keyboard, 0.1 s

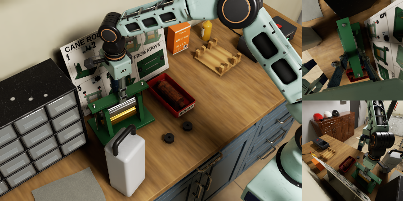R -97 893 758, 0 100 0, -54 0 84, 35. Base. Camera 1876, 1 77 63, 100 -1 0

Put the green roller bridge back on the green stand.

> f2 x34
